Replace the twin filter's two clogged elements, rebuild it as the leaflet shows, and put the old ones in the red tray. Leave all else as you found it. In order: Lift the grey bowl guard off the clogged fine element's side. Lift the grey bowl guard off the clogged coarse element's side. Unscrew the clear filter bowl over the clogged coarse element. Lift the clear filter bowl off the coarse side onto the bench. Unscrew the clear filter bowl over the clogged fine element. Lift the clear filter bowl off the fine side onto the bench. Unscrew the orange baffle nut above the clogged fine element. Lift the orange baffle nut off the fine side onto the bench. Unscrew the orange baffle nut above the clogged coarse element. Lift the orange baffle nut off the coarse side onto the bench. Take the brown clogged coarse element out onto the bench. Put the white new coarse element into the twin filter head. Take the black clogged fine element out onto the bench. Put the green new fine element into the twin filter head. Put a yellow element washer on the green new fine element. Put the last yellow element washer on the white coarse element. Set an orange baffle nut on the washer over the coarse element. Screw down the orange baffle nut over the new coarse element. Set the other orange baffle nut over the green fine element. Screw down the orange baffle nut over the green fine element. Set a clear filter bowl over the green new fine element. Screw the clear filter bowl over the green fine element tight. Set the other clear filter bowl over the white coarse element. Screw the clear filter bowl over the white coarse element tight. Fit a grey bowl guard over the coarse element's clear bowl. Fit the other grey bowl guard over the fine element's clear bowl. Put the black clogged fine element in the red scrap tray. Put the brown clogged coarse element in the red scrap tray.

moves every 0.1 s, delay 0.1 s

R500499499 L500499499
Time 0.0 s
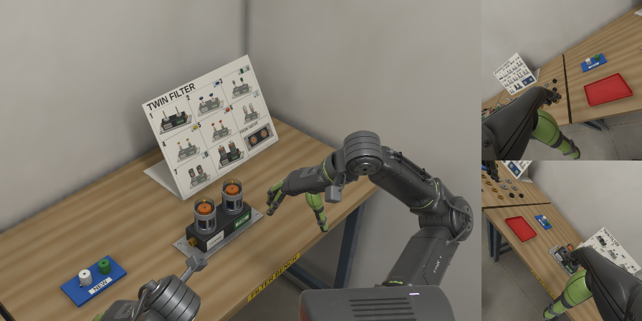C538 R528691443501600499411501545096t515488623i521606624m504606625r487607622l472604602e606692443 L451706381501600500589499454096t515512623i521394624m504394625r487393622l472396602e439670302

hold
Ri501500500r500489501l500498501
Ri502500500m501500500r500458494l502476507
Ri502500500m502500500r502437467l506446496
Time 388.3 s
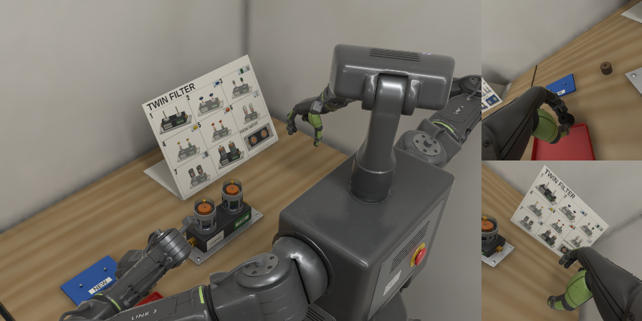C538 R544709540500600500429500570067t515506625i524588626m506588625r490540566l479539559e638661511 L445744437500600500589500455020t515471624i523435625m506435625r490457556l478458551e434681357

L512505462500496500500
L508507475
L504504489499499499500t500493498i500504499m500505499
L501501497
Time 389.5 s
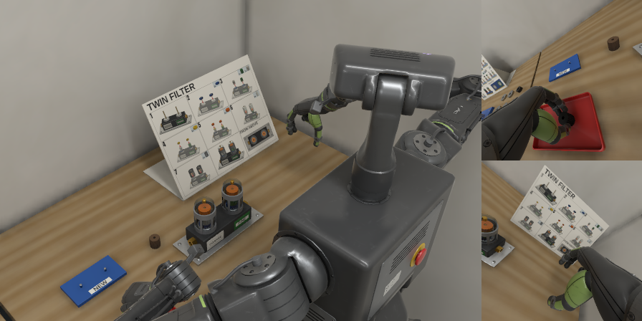C538 R544709540500600500429500570067t515506625i524588626m506588625r490540566l479539559e638661511 L447752426500600500591500458021t515472624i524436625m506436626r490457556l478458551e437683349

hold
Lt501490498i499505499
hold
Lt501492498i499504499m500504498
Lt500497500i500501500m500501500
Lt500501500i500499500m500499500
Lt500503500i500497500m500497500
Lt500505500i500495500m500495500
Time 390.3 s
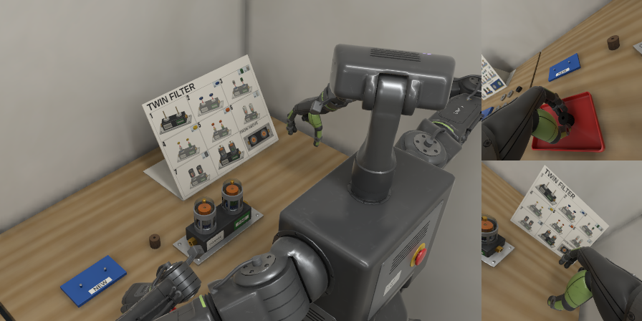C538 R544709540500600500429500570067t515506625i524588626m506588625r490540566l479539559e638661511 L447752426500600500591500458024t515473624i524434625m506434625r490457556l478458551e437683349

L500500499t500507500i500492500m500491500r500502504l500501501
Lt500505500i500495500m500494500l501502505
Lt500502500r500502507l500501504
Ll500501503
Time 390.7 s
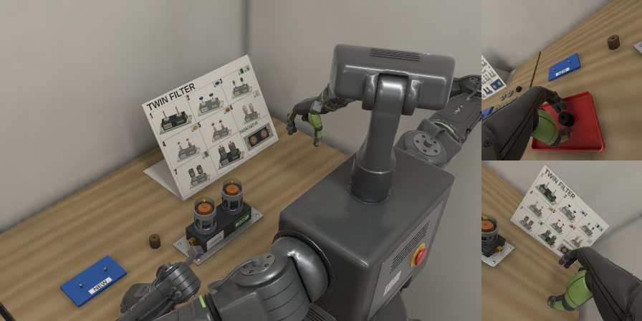C538 R544709540500600500429500570067t515506625i524588626m506588625r490540566l479539559e638661511 L447752426500600500591500458037t515479624i524428625m506426625r490460562l478460555e437683349

Lm500501500r500500504l500500502
Lr500500502
Lr500500502l500500502
Lr500500502
Lt500506500i500494500m500494500l500500502
L500496499t500509500i500491500m500491500l501500501
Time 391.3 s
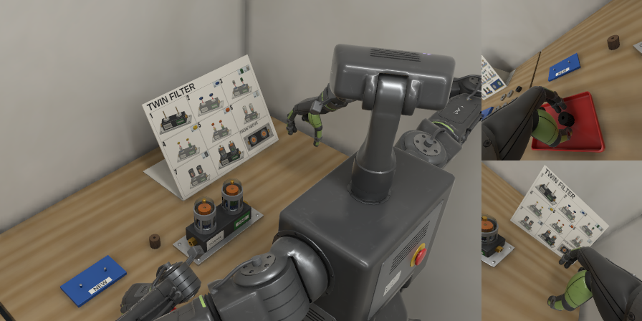C538 R544709540500600500429500570067t515506625i524588626m506588625r490540566l479539559e638661511 L447752426500600500591500458037t515479624i524427625m506427625r490460566l478460558e437683349

L501491499
L501486499l501501501
L500482501
L499481514500501501500
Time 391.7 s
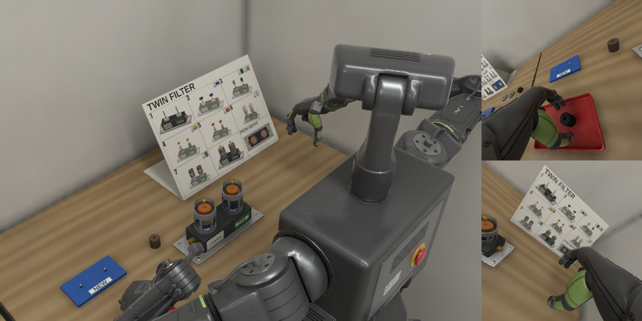C538 R544709540500600500429500570067t515506625i524588626m506588625r490540566l479539559e638661511 L447748426500600500591500458054t514488624i524419625m506419625r490460566l479461559e437681348

L498483530500503500500e491498528
L497490543500504500500e490501540
L496497551500504500500
L497500554500504500500
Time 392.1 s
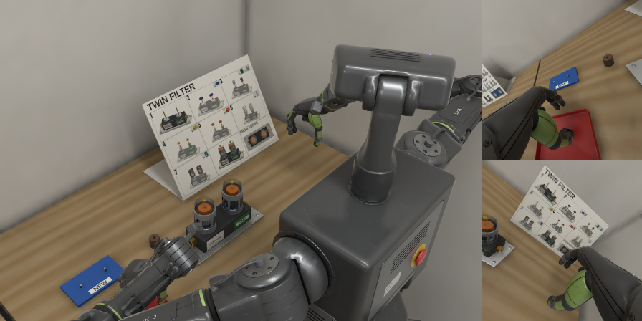C538 R544709540500600500429500570067t515506625i524588626m506588625r490540566l479539559e638661511 L446743443500600500589500454054t514488624i524419625m506418625r490460566l479461560e433682364

L497500554501504500500
L497500553501504500500
L497500552500505500500e505502547
L497500553500505500500e507500546
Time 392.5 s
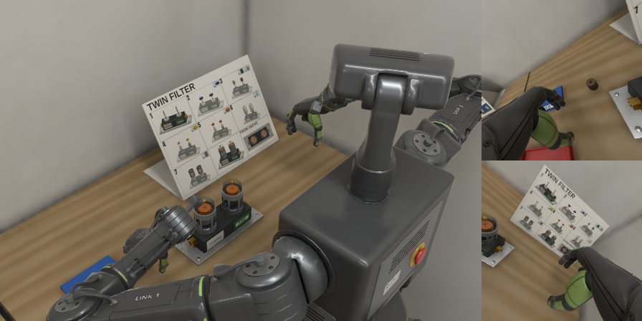C538 R544709540500600500429500570067t515506625i524588626m506588625r490540566l479539559e638661511 L445744464501600499586499449054t514488624i524419625m506418625r490460566l479461560e435684384

L497501552501504501500e509500543
L497506543501503501500
L497510531501503500500
L498508515501502500500
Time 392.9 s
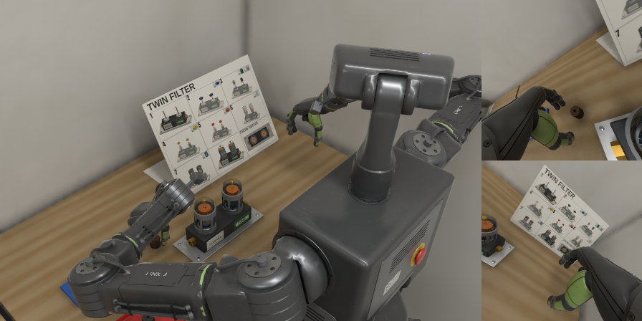C538 R544709540500600500429500570067t515506625i524588626m506588625r490540566l479539559e638661511 L444746486500600499583499444054t514488624i524419625m506418625r490460566l479461560e439685400

hold
L500500498
hold
L500500499t501493500i500506500m500506500
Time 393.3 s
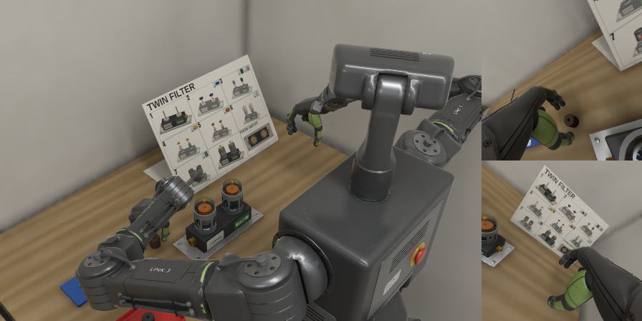C538 R544709540500600500429500570067t515506625i524588626m506588625r490540566l479539559e638661511 L444747487500600500582500443054t514488624i524419625m506418625r490460566l479461560e439686401

L500504498t501487500i500512500m500512500
L500508498t500487500i500512500m500512500
L500510498t500489500i500512500m500512500
L500510498t500499500i500501500m500502500
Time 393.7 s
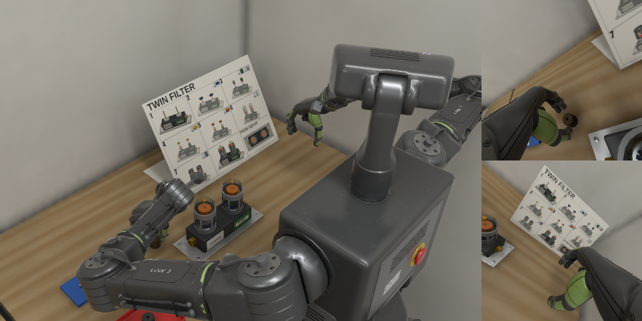C538 R544709540500600500429500570067t515506625i524588626m506588625r490540566l479539559e638661511 L444750487500600500582500443030t515475625i524431625m506430626r490460566l479461560e440688400

L500508499t500494498i500504499m500504498r500500498l500499498
L500504499t500499500i500501500m500502500r499500500l500499500
Lt500495499i500504499m500504499r500500499l500500499
Lt501491498i499506499m500505499r500500497l500500498
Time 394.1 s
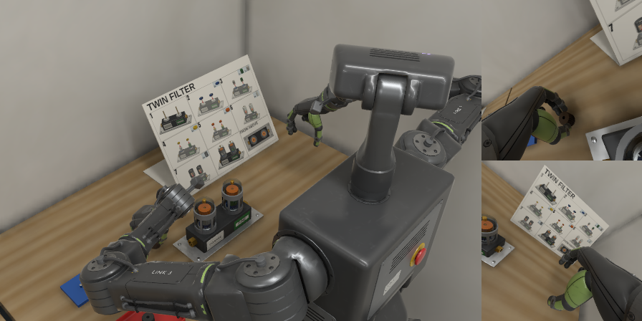C538 R544709540500600500429500570067t515506625i524588626m506588625r490540566l479539559e638661511 L444753487500600500582500443023t515472624i524434625m506435625r490460566l479460559e441689400

Lt501488497m500506498
Lr500500497l501500497
Lt501488497i499506499m500506498r500500497l501499498
Ll501499498
